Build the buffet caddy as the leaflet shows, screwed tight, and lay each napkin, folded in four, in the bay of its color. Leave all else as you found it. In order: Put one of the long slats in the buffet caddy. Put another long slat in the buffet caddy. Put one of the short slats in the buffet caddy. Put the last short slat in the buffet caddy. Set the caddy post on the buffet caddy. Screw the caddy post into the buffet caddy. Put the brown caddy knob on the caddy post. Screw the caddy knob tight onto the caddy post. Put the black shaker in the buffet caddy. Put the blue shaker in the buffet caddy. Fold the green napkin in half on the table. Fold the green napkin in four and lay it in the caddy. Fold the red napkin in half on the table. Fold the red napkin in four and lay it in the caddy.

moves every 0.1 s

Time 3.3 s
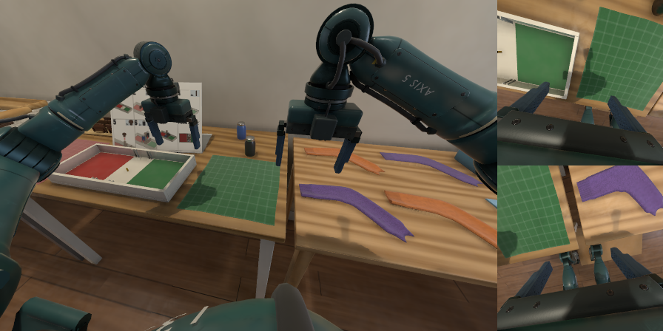C538 R529555319500600500598500479110e591532289 L446564357500600500598500480110e399541308

R500500500500500500497 L500500500500500500497
R502500500500499500500 L498500498500501500500
R504501501500498500491e505496497 L495500495500504500489
R509502502500496500500e510493494 L489500488500508500500e485493488
R515503503500494500492e514492491 L482500481500512500488e476488480
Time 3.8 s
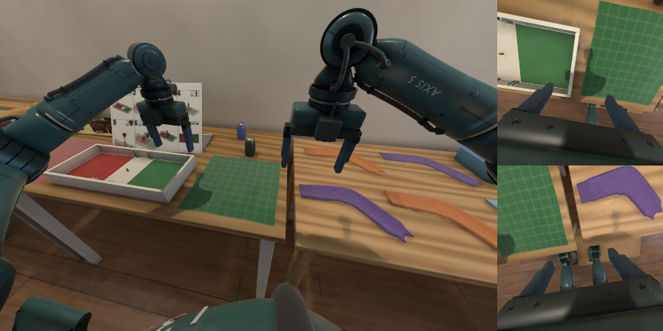C538 R531556320500600500598500482101e593531288 L444565355500600500596500474096e396540306

R519504504500493500500e517492488 L477500477500515500500e472488475
R520505505500492500493e517491488 L476500476500516500489e475492474
R520505505500492500500e516491488 L476500476500517500500e476497474
R520505504500492500492e514491488 L476500476499517500489
R520505504500492500500e513492487 L476500476499516500500
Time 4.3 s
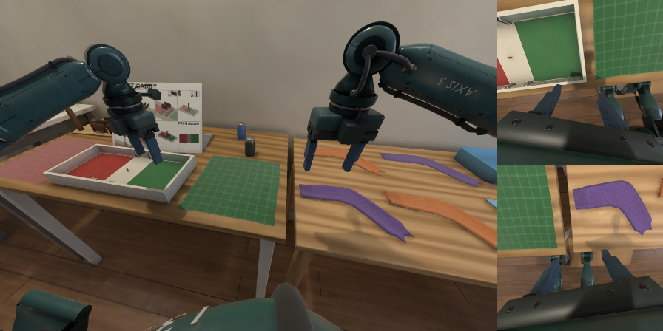C538 R543558322500600500600500498077e601527282 L430564341500600500583500444066e382537293

R520505505500492500493e512492488 L476500476500516500489e481502473
R520504505500492500500e511491488 L477500476500516500500
R519504505500492500492e511491488 L476500477500516500489
R520505505500492500500e510496490 L476501477499516500500
R520504505501492500493 L476500476499516500489
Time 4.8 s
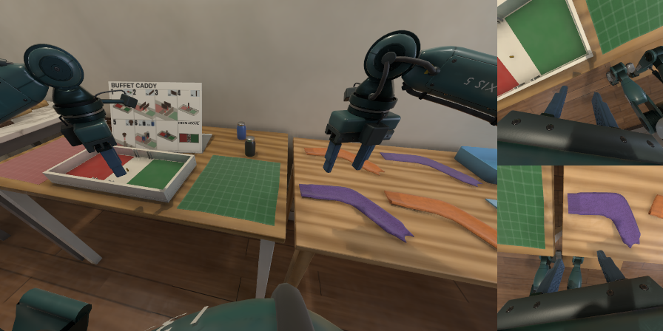C538 R553561325499600500599501513058e607523275 L417565328501600500563500422042e373538277

R520505505500492500500 L477500476500516500500
R519505505500492500492 L477499477500516500489
R519505504500492499500 L477500477499516501500
R520505504500492499500 L477500476499516501496
R517504504500493500500 L481500480500513500500
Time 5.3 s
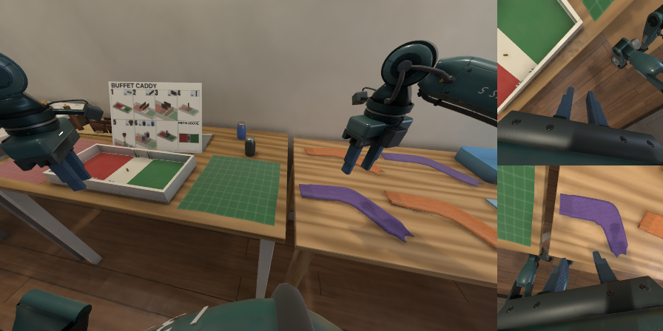C538 R564563327500600500596500528047e611526272 L405565316500600500537500407024e367540261

R511503503500496500500 L487500486500509500500
R506502502500498500500 L493500493500505500500
R502501501500499500503 L497500498
hold
hold
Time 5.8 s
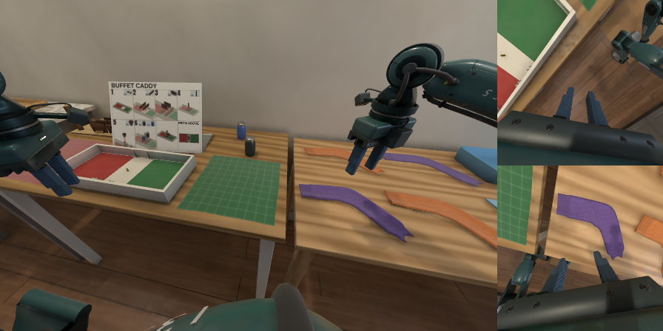C538 R566564328499600500595501531050e612527271 L402564313500600500531500405024e366540255

R500500500500500500495
hold
hold
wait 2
B500502499
B499504498
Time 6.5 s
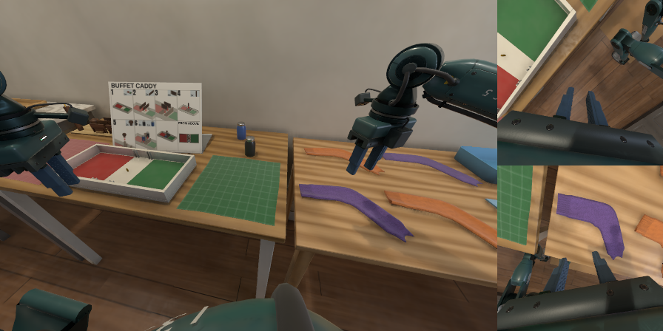C538 R566564328499600500595501531045e613527271 L402564313500600500531500405024e366540255

B499507497
B498509496
B498511496
B498512495
B498514494
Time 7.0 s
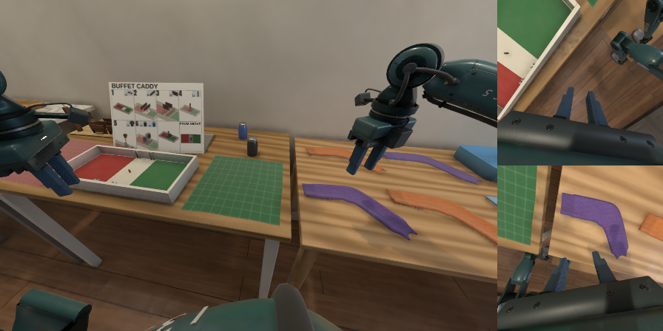C538 R566564328499600500595501531045e613527271 L402565313500600500531500405024e366540255

R500500500 B497517492
B497519492
B497521491
B496522490
B496524489
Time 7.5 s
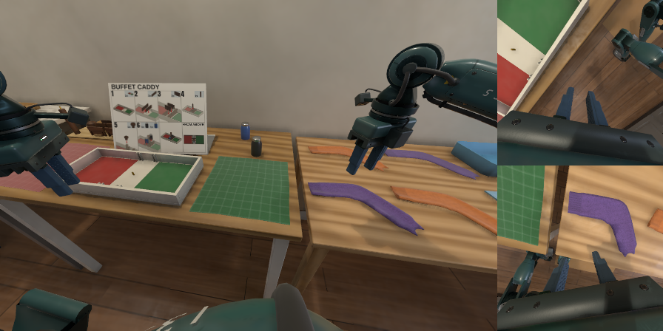C538 R566564327499600500595501531045e614527271 L402565313500600500531500405024e367540254

B496526489
B496528488
B495529488
B495530487
B495532486
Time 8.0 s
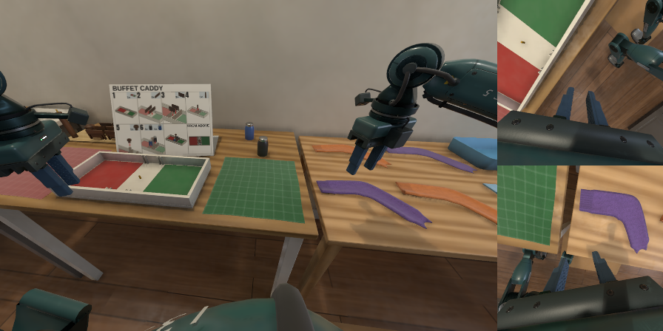C538 R566564328499600500595501531045e614527271 L402564313500600500531500405024e367540254

B495533485
B494534485
B494536485
B494537484
B494538483
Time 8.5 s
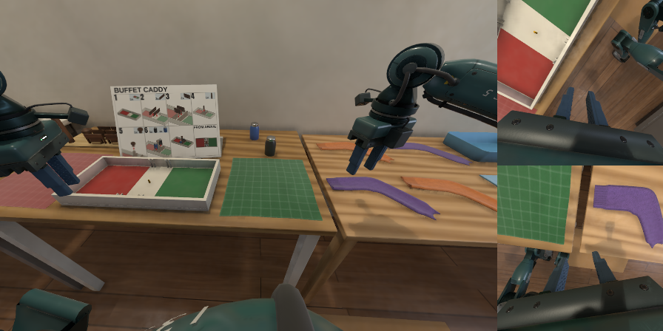C538 R566564327499600500595500531045e614527271 L403565313500600500531500405024e368540254

B494538483
B494539483
B494540483
B494541483
B493541482
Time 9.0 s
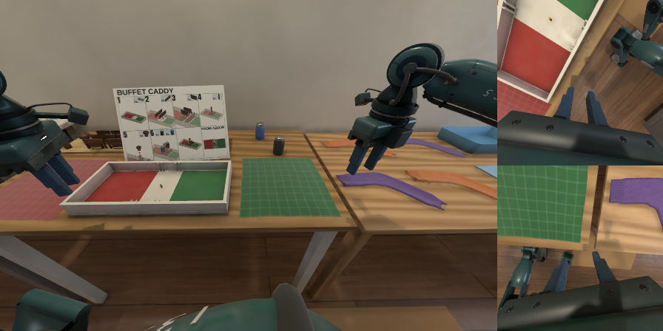C538 R566564328499600500595501531045e613527271 L402565313500600500531500405024e366540255

B493541482
B494541482
B494542482
B494542482
B493541482
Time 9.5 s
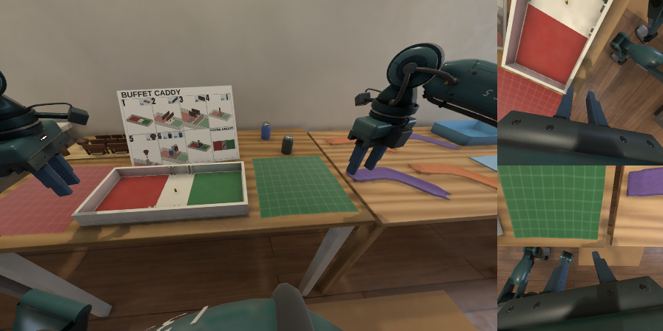C538 R566564328499600500595500531045e615527271 L402565313500600500531500405024e368540254

B493541482
B493541482
B494541483
B494540483
B494539483
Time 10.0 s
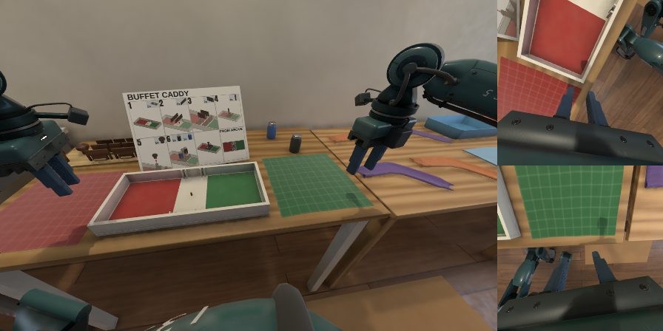C538 R566564327499600500595501531045e614527271 L402565313500600500531500405024e368540254

B494538483
B494537484
R500500500 B494537484
B494536484
B495534485
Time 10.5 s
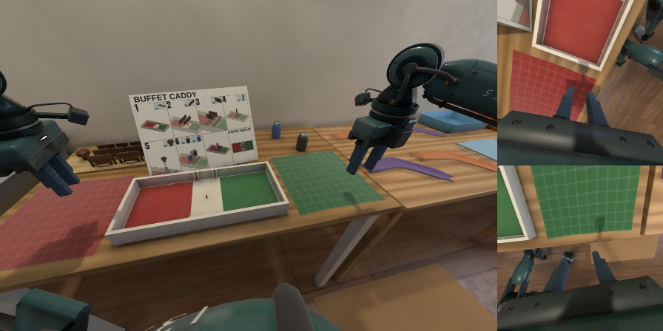C538 R566564327500600500595500531045e614527271 L403565313500600500531500405024e368540254

B495533486
B495532486
B495530487
B495528488
B496527488
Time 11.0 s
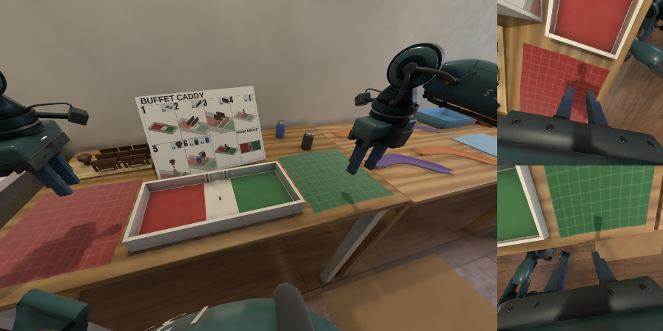C538 R566564327499600500595501531045e614527271 L402564313500600500531500405024e367540254

B496526489
B496524490
B496522490
B497520491
B497518492
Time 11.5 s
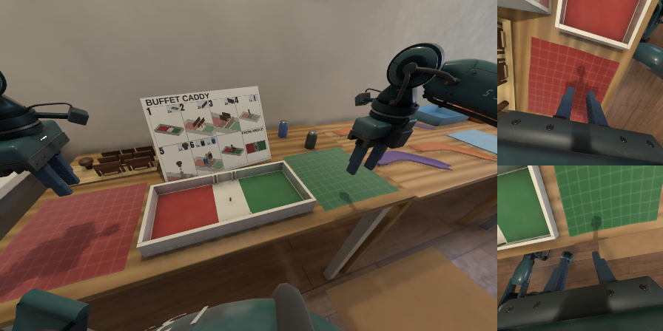C538 R566564327499600500595500531045e613527271 L402565313500600500531500405024e367540255

B497516493
B497515494
B498513495
B499510495
B499508496
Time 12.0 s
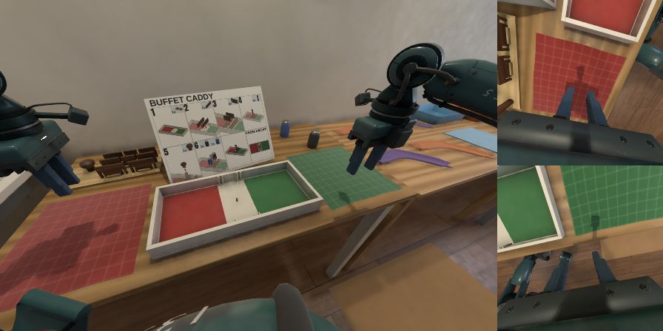C538 R566564327500600500595500531045e613527271 L403565313500600500531500405024e366540255

B499506497
B499504499
hold
hold
hold
B503501500
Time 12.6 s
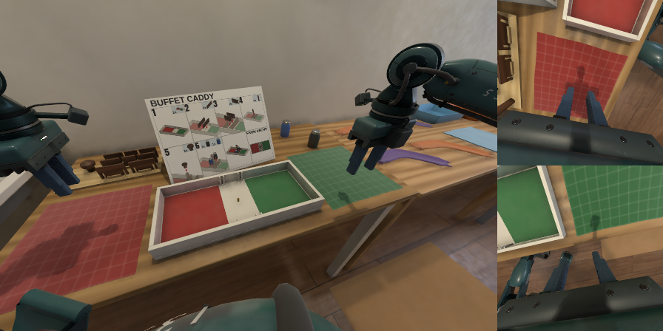C538 R566564327499600500595501531045e613527271 L402565313500600500531500405024e366540255

B512506500
B526513500
B538518500
B543520500
B537517500
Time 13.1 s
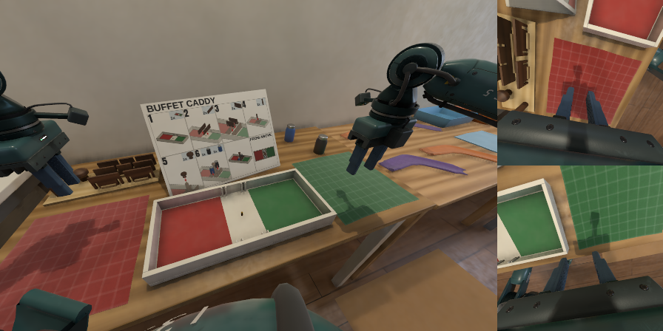C538 R566564327499600500595501531045e613527270 L402565313500600500531500405024e366540255

B525511499
hold
hold
hold
hold
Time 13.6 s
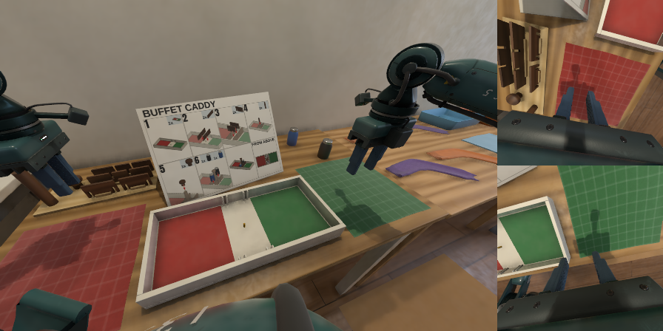C538 R566564328499600500595501531045e612527271 L402564313500600500531500405024e366540255

hold
hold
L498500506
L496501514
L492504527
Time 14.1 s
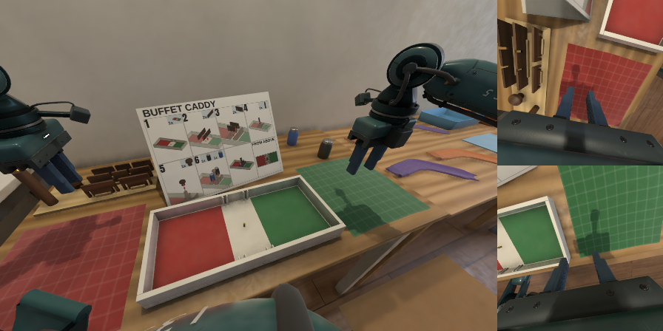C538 R566564327499600500595500531045e613527271 L402565316500600500531500405024e366540257

L488507537500499500500
L487510541
L487512540
L488514538500499500500
L488515538
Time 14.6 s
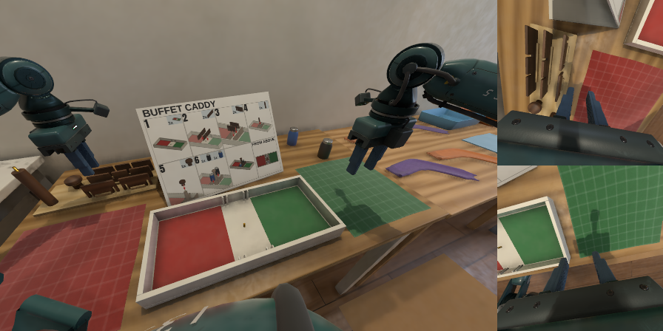C538 R566564327499600500595500531045e613527271 L395570336501600499532499405024e370540270

L488517537
L489519536
L489523535
L490526532
L493522523
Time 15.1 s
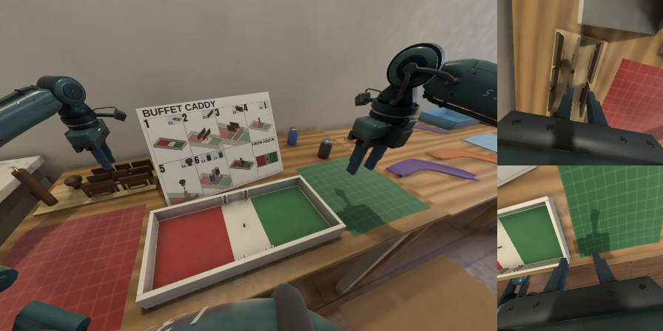C538 R566564327499600500595500531045e613527271 L390581355501600499533499406024e375542283

L496514514
L498507507
hold
hold
hold
hold
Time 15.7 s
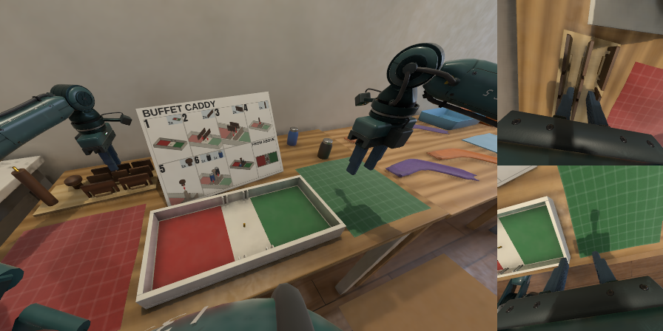C538 R566564327499600500595501531045e613527271 L389585359501600499533499405024e377543286

L500503500
L500508500
L500515499
L500521499
L500524500e498501497
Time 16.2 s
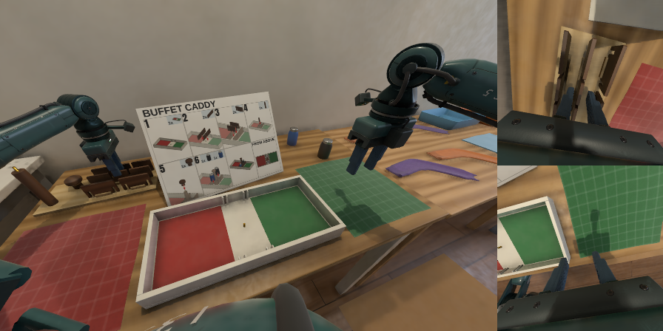C538 R566564327499600500595501531045e613527271 L389592358501600499533499406024e377544285

L500523500
L500516500
L500511500
L500505500
hold
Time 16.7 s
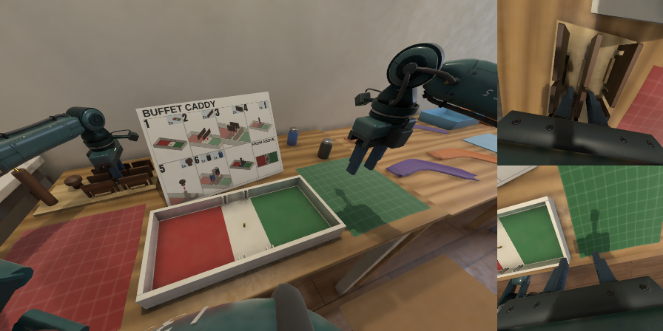C538 R566564327499600500595501531045e613527271 L389599358501600500533499406024e376545284

hold
L500500500500499500476
hold
hold
hold
hold
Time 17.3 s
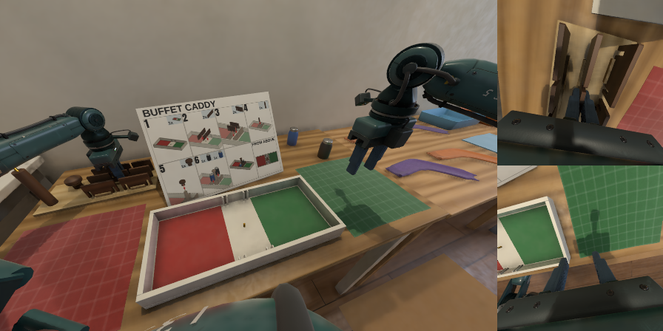C538 R566564327499600500595501531045e613527271 L389599358501600500534499406005e376545284

hold
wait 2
L500497500
L500491500
L500481500
L501471499
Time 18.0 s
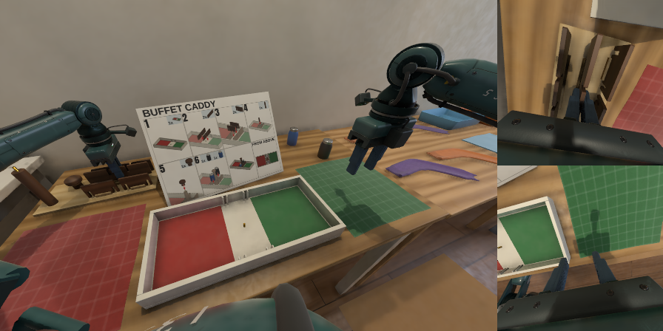C538 R566564327499600500595501531045e613527271 L389593358501600500534499406005e376544284

L502462495
L503458490
L506467481500496500500
L511479471500492500500
L515488460500490500500
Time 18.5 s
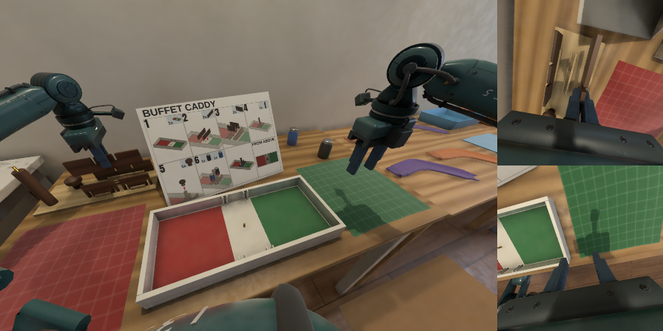C538 R566564327499600500595501531045e613527271 L392577348500600501540500409005e374541279

L518490453499489500500
L520493451499489499500
L522496454499489499500
L523499461499487499500
L524500467499484500500
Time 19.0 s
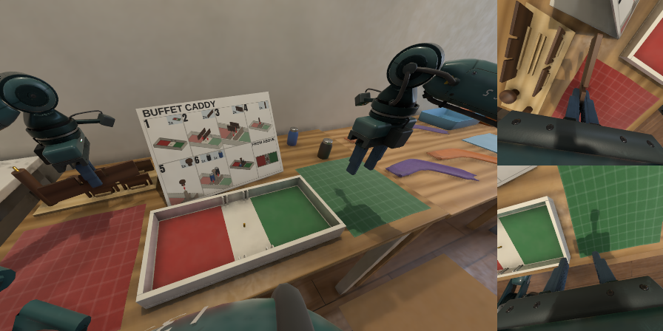C538 R566564327499600500595501531045e613527271 L403574325500600501560500420005e367540263

L529501472499483499500
L535501476499482499500
L539501479499482499500
L543501481499482500500
L546500484500482500500
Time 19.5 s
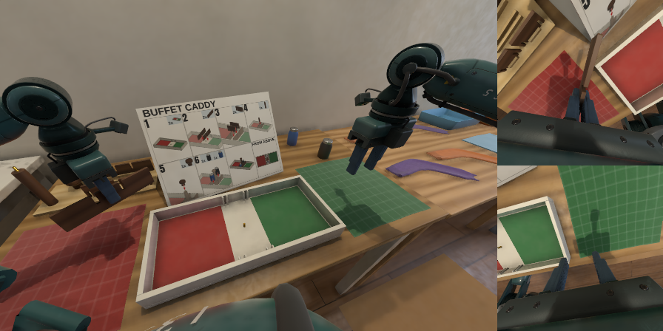C538 R566564327500600500595500531045e613527271 L423574313500600500582500443005e368540265

L547500487500483499500
Re500500500 L547500490499483499500e514497537
L547500492499482499500
L546499495500482499500
L546500498500483499500
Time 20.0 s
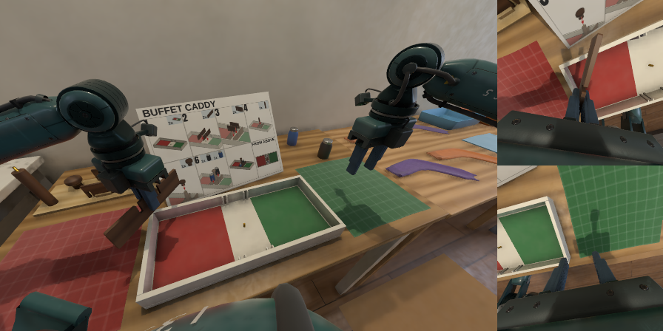C538 R566564327500600500595500531045e613527271 L447574308500600500596500472005e377539285

L548500501500484499500
L552501503500485500500
L555502504500485500500
L556503506500484499500e550493539
L555504507500484499500
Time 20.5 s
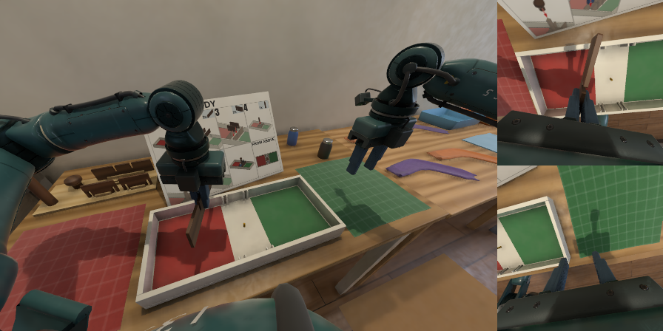C538 R566564327500600500595500531045e613527271 L476575310500600500600500501005e400536309

L553505507500484499500
L549506507500485499500
L542506508501485499500
L533507508501486500500
L525508507500488500500
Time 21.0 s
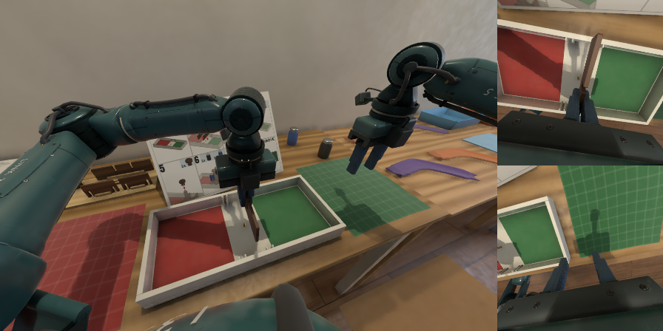C538 R566564327500600500595500531045e612527271 L498578314500600500596500527005e423535319

L518514505500493499500
L512518504
L506516503
L503510502
L500505501
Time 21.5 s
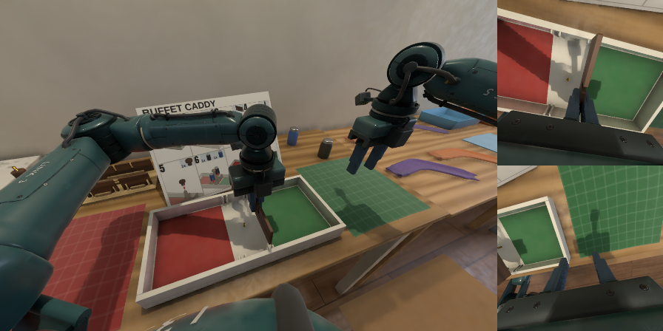C538 R566564327499600500595500531045e612527271 L503585315500600500595499531005e428539320

L500502500
hold
hold
L500500499
L501501499
L501504499
